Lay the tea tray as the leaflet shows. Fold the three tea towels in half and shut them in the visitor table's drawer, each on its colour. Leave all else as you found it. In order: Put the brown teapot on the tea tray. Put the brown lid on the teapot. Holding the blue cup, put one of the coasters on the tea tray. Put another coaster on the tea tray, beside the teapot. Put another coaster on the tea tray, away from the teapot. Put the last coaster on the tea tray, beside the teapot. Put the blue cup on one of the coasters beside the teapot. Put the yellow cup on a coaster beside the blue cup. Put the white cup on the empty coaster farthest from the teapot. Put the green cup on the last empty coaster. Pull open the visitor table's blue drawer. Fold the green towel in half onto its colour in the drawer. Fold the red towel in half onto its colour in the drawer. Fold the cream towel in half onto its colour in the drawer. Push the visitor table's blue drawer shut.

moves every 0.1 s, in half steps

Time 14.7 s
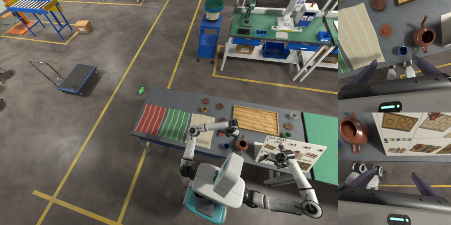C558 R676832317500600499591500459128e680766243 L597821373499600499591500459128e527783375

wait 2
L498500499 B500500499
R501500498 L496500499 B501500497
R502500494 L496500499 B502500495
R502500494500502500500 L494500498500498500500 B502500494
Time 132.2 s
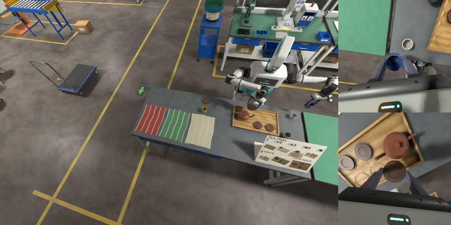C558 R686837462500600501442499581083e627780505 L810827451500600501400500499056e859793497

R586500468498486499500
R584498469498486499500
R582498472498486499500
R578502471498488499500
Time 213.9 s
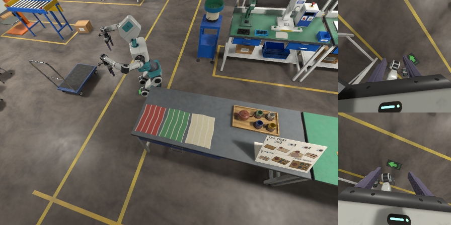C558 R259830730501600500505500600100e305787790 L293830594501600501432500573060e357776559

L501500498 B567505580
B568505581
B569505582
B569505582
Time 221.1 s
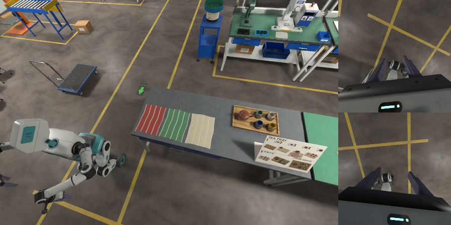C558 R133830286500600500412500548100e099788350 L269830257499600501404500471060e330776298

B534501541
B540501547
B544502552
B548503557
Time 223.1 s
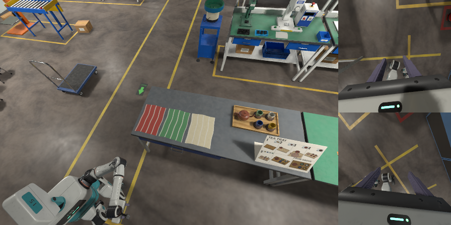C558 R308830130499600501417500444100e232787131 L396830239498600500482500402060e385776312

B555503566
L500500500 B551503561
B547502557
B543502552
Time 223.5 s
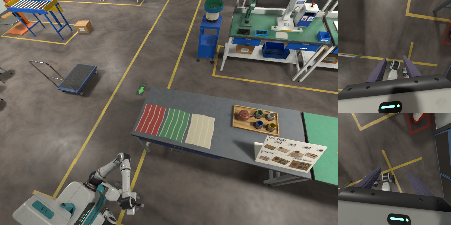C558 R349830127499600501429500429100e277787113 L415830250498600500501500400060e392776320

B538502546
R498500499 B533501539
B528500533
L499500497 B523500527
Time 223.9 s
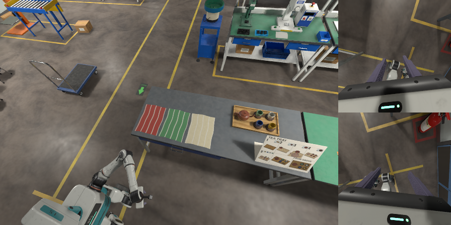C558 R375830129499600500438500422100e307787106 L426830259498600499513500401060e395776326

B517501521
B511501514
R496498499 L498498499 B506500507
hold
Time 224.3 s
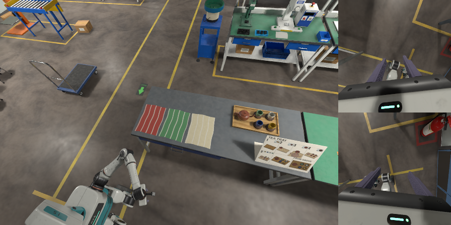C558 R383830130499600500441500419100e318788104 L430830262498600499516500401060e397776328

R498500499
hold
hold
hold
hold
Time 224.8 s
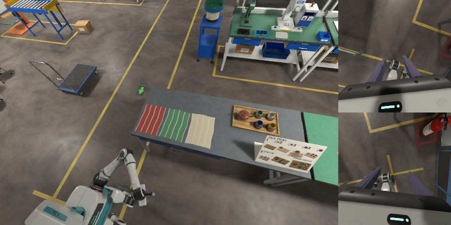C558 R383830130499600500441500419100e318788104 L430830262498600499516500401060e397776328

B507500500
B519500499
B532500499
B543500498
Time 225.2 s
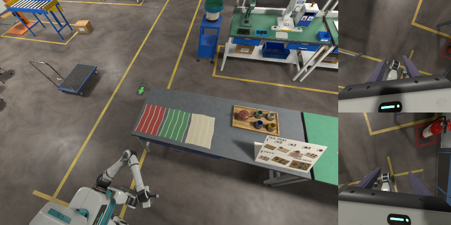C558 R392830126500600500441500419100e325788101 L439830258499600499516500401060e404776325

B551500498
B557500498
B561500498
B562500498
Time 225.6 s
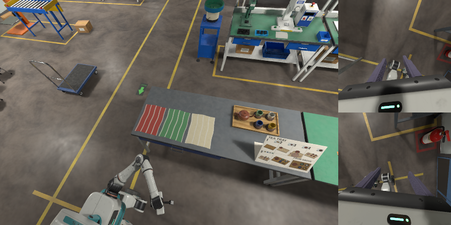C558 R416830117499600500440500420100e347788093 L464830249499600499515500401060e428776317

B561500498
B557500497
B551500498
B542500498
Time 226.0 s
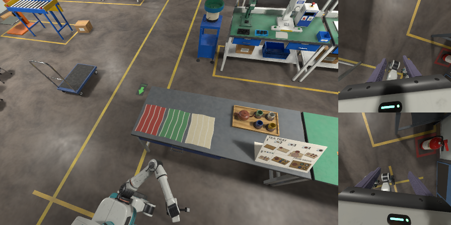C558 R438830108499600500440500420100e371788085 L487830240498600500515500401060e453776307

B532499499
B521500499
B509500500
B502500503
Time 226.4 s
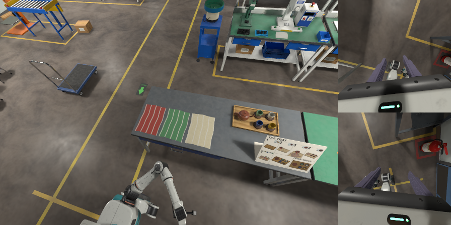C558 R446830106499600500440500420100e380788081 L495830237498600500515500401060e463776303

B501500508
B504500515
B508500522
R502500501 B510500528
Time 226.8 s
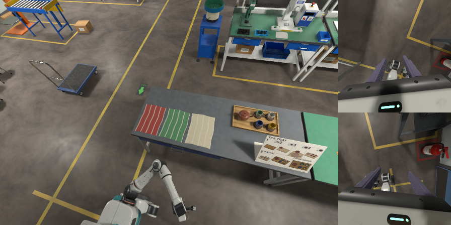C558 R453830109499600500444500417100e387788081 L495830243499600499520500402060e460776307

B512500533
L499500502 B514501539
B515501545
R501500503 B517501551
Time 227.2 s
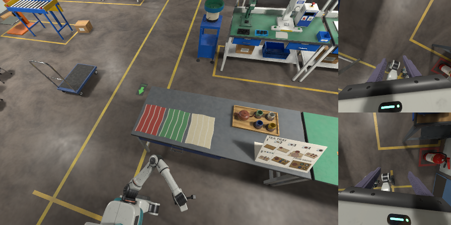C558 R472830119499600500455500411100e409788082 L496830257499600499532500405060e454776315

B518501556
B520501560
L499500502 B521501564
R502500501 B522501568
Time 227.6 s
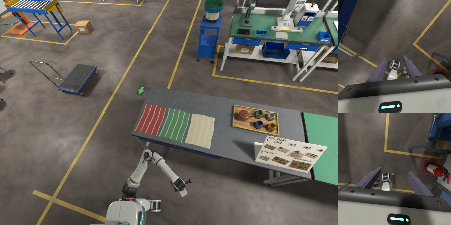C558 R497830138499600500473500404100e441787089 L494830277499600499550500413060e442776327

B524501572
B525502575
B525502577
B526502579
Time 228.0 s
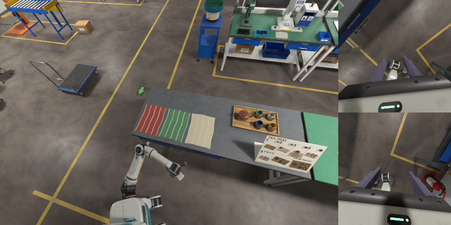C558 R522830167499600500496500400100e479787106 L487830302499600499569500427060e425776337

B527502581
B527502582
B527502583
B527502583
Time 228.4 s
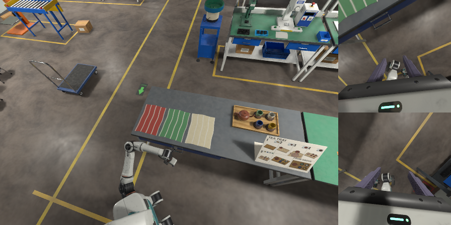C558 R541830204499600500522500402100e514787134 L473830326500600498585499447060e404776344

B527502582
B527502581
B526502580
B526502578
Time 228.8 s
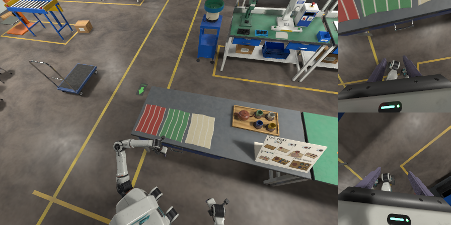C558 R550830244499600499545500411100e542787170 L453830345500600498595499470060e382776345

B525502576
B524502573
B523501569
B522501565
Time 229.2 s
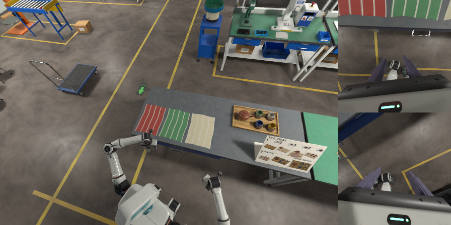C558 R549830281499600499564500423100e558787207 L433830357500600498600499492060e362776342

B520501562
B518501557
B517501552
R501500498 B516501547
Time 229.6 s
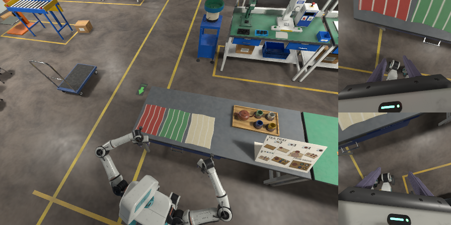C558 R543830308500600499576500435100e564787238 L415830363501600498600499509060e348776336

B514501542
B512500536
L502500501 B510500529
B507500523
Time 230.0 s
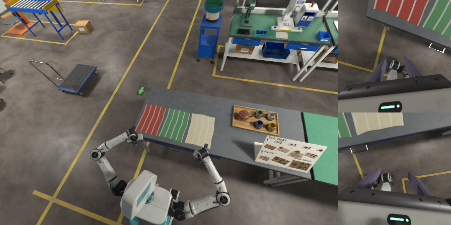C558 R537830324500600499583500444100e565787259 L404830366501600498598500520060e339776331

R501500498 B505500517
R501500496 L501500498 B504500511
hold
hold
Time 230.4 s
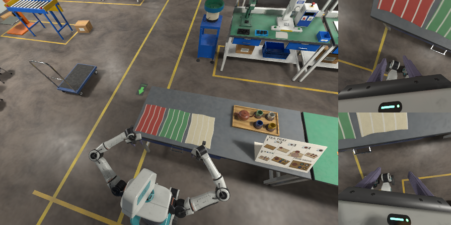C558 R536830328500600499584500446100e565788265 L401830366501600498597500522060e337776329

hold
hold
hold
R494502504500504500503
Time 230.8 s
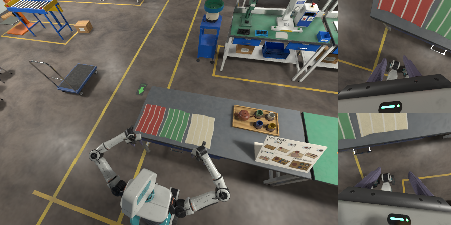C558 R536830328500600499584500445100e565788264 L401830366501600499598500522060e337776329

R486506507502510501492
R474512516502518501500
R465514523502524501485
R458516529504528501500
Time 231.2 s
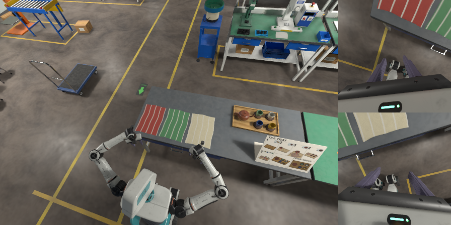C558 R529832332499600501575501433093e564787268 L401830366501600499598500522060e337776329

R456518530504532501475
R457520528504532501500
R457520528504532501492
R457518528506532502500
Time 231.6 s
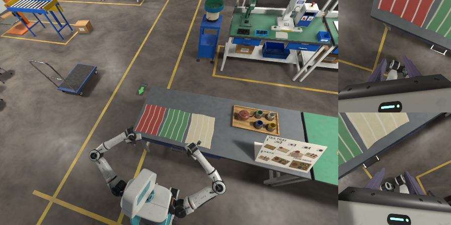C558 R519837338499600504555504417070e561786275 L401830366501600499598500522060e337776329

R455518527506532502493e483490526
R455520525504532501500e481488527
R457522528504534501493e480492529
R457522528505534504500
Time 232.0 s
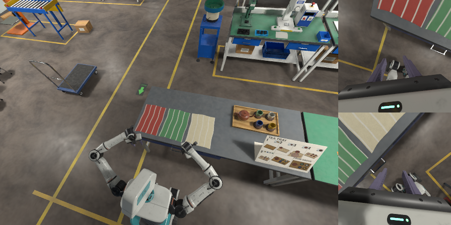C558 R509842344500600507532507406056e556784281 L401830366501600499598500522060e337776329

R456518530505532504493
R456518530504532501500
R456520530504532501493
R456520530506532502500
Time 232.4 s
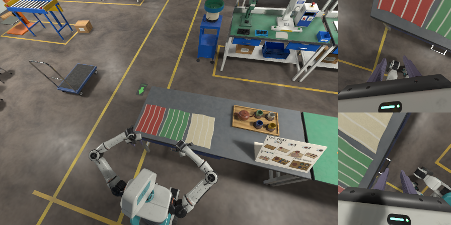C558 R499846351500600510508510401042e550783289 L401830366501600499597500522060e337776329

R458518530506532502493
R455518532504532501500
R456520534504530501493
R462524530504528501500e465496527
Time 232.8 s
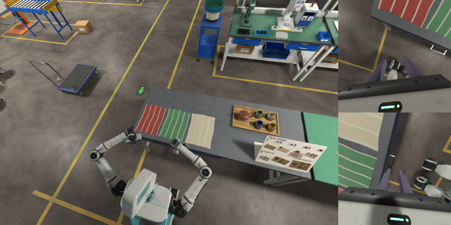C558 R489850358502599512484512402028e542783297 L401830366501600499598500522060e337776329

R470530522504524501500
R480538518504516501500
R490550515502510501500
R497556512
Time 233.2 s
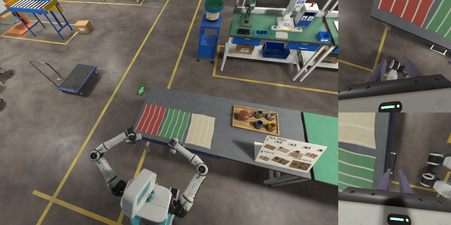C558 R485860362503599513472514405028e537785302 L401830366501600499598500522060e337776329

R501556509
R501556507502500501500
R501556507
R502554505
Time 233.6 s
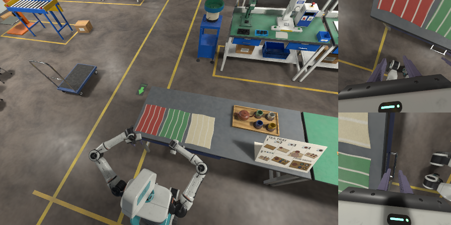C558 R485873364503599514472514405028e537792304 L401830366501600499598500522060e337776329

R502548505
R502536505
R501524503
R500512500
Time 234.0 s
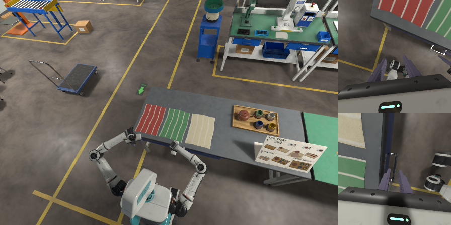C558 R486880365503599514472514405028e537796305 L401830366501600499598500522060e337776329

R500504500
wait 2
R500502500
R499508502
R499512502
